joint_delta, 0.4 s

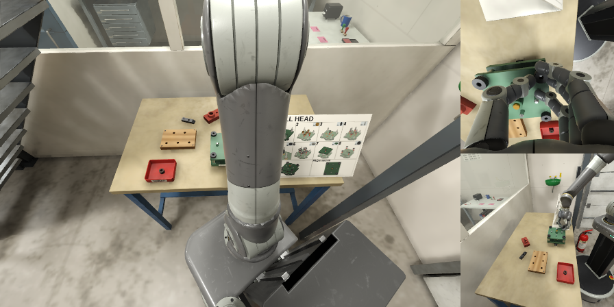R joints 8 10 -28 135 -2 42 172, 363 -205 126, 1 0 -100, -71 70 -1, 18, tips 0 -15 174, 30 4 174, 0 27 180, -30 5 173. Torso joints 816. Base. Head -36 55. Camera 0 114 795, 46 -34 -82, -59 -81 0

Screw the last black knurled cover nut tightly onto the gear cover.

R501496496511499494504509t500495500i500508501m500506499r500507501
